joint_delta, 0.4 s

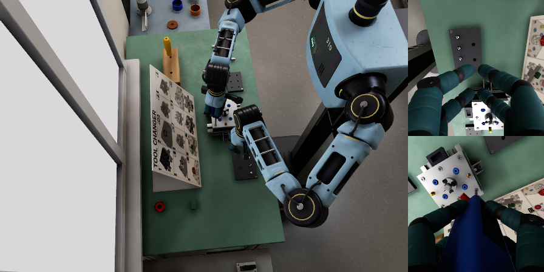R joints 58 15 -76 94 58 -97 9, 417 0 1059, 1 -2 -100, 43 90 -2, 18, tips 20 -16 129, 19 18 130, -19 17 130, -19 -17 130. L joints 56 50 -85 125 -120 85 71, 340 147 1034, 0 0 -100, 100 -7 0, 3, tips 19 10 131, 19 -10 131, -19 -9 131, -19 10 131. Torso joints 917. Base. Camera 482 577 2106, -1 -41 -91, -100 8 -2

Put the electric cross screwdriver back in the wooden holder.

R499500499499499502501485t498525487i500461475m500462475r502539474 L500500500500501500500499t500500499i500501500m500500500r500500500 B500500500
